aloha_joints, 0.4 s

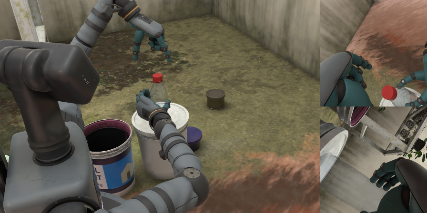R joints 79 -21 -94 68 3 0 -9, 361 399 337, 61 78 -10, -79 62 0, 53, tips 15 12 125, 21 80 125, 4 80 126, -12 80 122, -28 76 109. L joints -42 103 89 74 110 -106 -27, 363 408 494, 0 0 -100, -82 57 0, 70, tips 15 12 123, 15 -102 125, 6 -43 74, -10 -40 66, -21 -39 60. Torso joints 5. Camera 132 -583 927, 20 83 -52, 95 -28 -9
[-0.729, 1.793, 1.558, 1.295, 1.922, -1.848, -0.465, 0.73, 0.015, 0.012, 0.123, 0.015, -0.102, 0.125, 0.006, -0.043, 0.074, -0.010, -0.040, 0.066, -0.021, -0.039, 0.060, 1.374, -0.359, -1.648, 1.185, 0.047, -0.003, -0.160, 0.56, 0.015, 0.012, 0.125, 0.021, 0.080, 0.125, 0.004, 0.080, 0.126, -0.012, 0.080, 0.122, -0.028, 0.076, 0.109, 0.005]

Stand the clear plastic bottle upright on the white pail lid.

[-0.743, 1.769, 1.545, 1.328, 1.926, -1.820, -0.465, 0.62, 0.015, 0.005, 0.124, 0.015, -0.095, 0.125, 0.006, -0.044, 0.074, -0.010, -0.041, 0.066, -0.021, -0.039, 0.059, 1.372, -0.359, -1.647, 1.184, 0.046, -0.003, -0.161, 0.61, 0.015, 0.009, 0.125, 0.021, 0.083, 0.125, 0.004, 0.082, 0.126, -0.012, 0.084, 0.122, -0.028, 0.080, 0.109, 0.005]
